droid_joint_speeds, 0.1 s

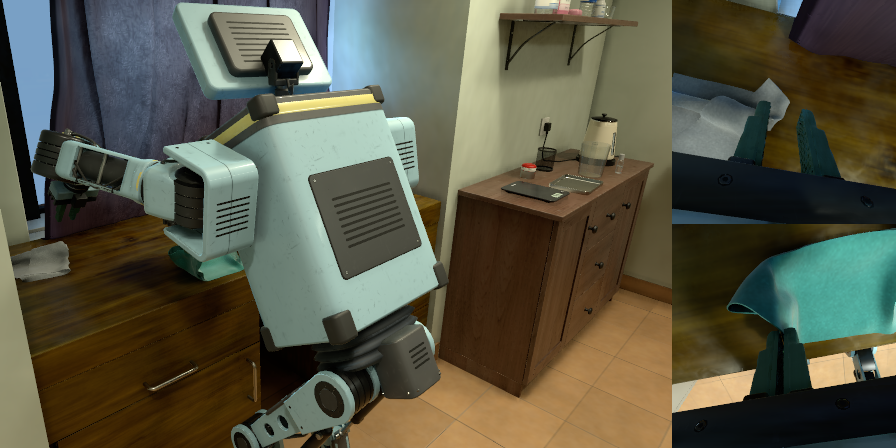R joints 108 -2 -86 96 79 -96 97, 389 94 847, 0 0 -100, 1 -100 0, 3. L joints 128 25 -117 63 78 -54 50, 755 258 872, 53 14 -84, 8 -99 -12, 26. Torso joints 366. Base. Camera -728 745 1399, 64 -69 -36, -72 -69 4

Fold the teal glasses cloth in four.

[-0.04, 0.31, 0.09, 0.36, -0.02, 0.07, 0.02, 0.97, 0.00, -0.01, 0.00, 0.00, 0.00, 0.00, 0.00, 0.76, 0.000, 0.000, 0.000, 0.00]
